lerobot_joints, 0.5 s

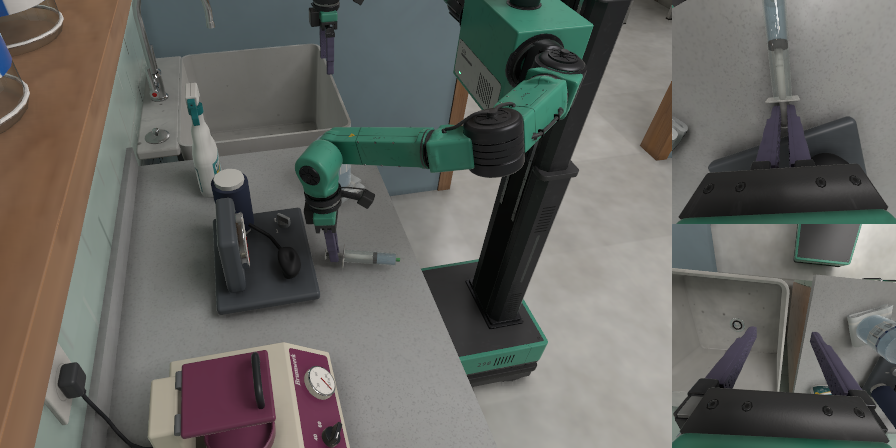R joints 128 65 -120 97 -75 93 -151, 420 -251 201, 0 -1 -100, 0 100 -1, 78. L joints 93 46 -109 86 96 -80 23, 505 260 34, -12 3 -99, 28 96 0, 8. Torso joints 781. Camera 645 971 812, -14 -71 -69, -98 20 0
{"right_j1.pos": 127.6, "right_j2.pos": 64.6, "right_j3.pos": -120.0, "right_j4.pos": 97.4, "right_j5.pos": -74.9, "right_j6.pos": 92.5, "right_j7.pos": -150.8, "right_grip.pos": 97, "left_j1.pos": 93.3, "left_j2.pos": 46.2, "left_j3.pos": -109.1, "left_j4.pos": 86.3, "left_j5.pos": 96.3, "left_j6.pos": -79.6, "left_j7.pos": 22.5, "left_grip.pos": 10, "t1.pos": 781.4}

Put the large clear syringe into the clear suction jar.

{"right_j1.pos": 127.2, "right_j2.pos": 64.7, "right_j3.pos": -120.2, "right_j4.pos": 97.6, "right_j5.pos": -75.2, "right_j6.pos": 92.0, "right_j7.pos": -150.8, "right_grip.pos": 97, "left_j1.pos": 100.2, "left_j2.pos": 55.6, "left_j3.pos": -101.7, "left_j4.pos": 100.4, "left_j5.pos": 99.8, "left_j6.pos": -80.3, "left_j7.pos": 17.3, "left_grip.pos": 0, "t1.pos": 785.3}
